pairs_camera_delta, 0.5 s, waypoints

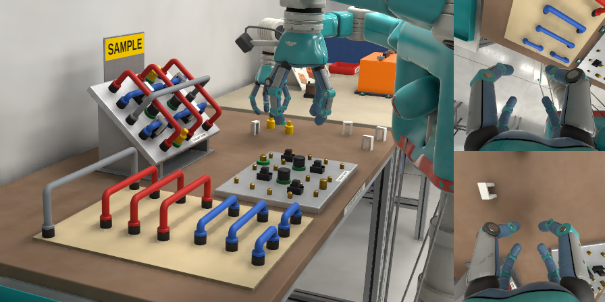R 116 -110 1816, -4 96 27, 19 27 -94, 44, tips 0 -29 123, 29 0 123, 0 29 124, -29 0 123. L 111 -61 1041, -3 96 28, -71 -22 67, 70, tips 0 42 123, 41 0 123, 0 -42 123, -41 0 123. Base. Camera 477, 3 -96 -27

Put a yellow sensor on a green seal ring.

R: position x=+18 y=-35 z=+174 rotation rx=-0.1 ry=+6.4 rz=+2.0 grip=+1 thumb thumb_x=+0 thumb_y=+0 thumb_z=+0 index index_x=+0 index_y=+0 index_z=+0 middle middle_x=+0 middle_y=+0 middle_z=+0 ring ring_x=+0 ring_y=+0 ring_z=+0 | L: grip=-1 thumb thumb_x=+0 thumb_y=-1 thumb_z=+0 index index_x=+1 index_y=+0 index_z=+0 middle middle_x=+0 middle_y=-1 middle_z=+0 ring ring_x=-1 ring_y=+0 ring_z=+0 | base forward=+0 left=+0 turn_left=+0.0
